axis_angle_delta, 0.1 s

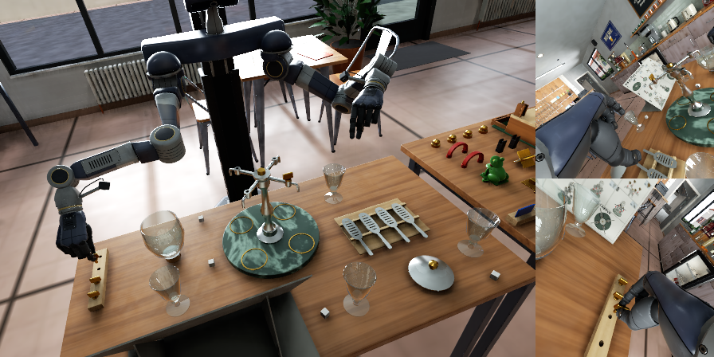R 541 -539 77, 9 0 -100, 100 -3 9, 0, tips 15 39 124, 17 53 125, 6 45 63, -10 43 56, -22 42 51. L 578 270 282, 36 -35 -86, -61 61 -50, 48, tips 15 -4 124, 15 -89 125, 6 -43 74, -10 -40 66, -21 -39 59. Base. Camera 1288 -164 765, -78 18 -61, 30 95 -10

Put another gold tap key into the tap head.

right position: 0.2 1.3 3.6; rotation: 0.01 0.81 0.58 0.1; thumb: 0.3 2.1 -0.9; index: 0.3 -2.0 -1.0; middle: 0.0 0.0 0.0; ring: 0.0 0.0 0.0; little: 0.1 0.0 0.1
left position: 0.0 0.0 0.0; gripper: 4.7; thumb: 0.0 0.0 0.0; middle: 0.0 0.0 0.0; ring: 0.0 0.0 0.0; little: 0.0 0.0 0.0
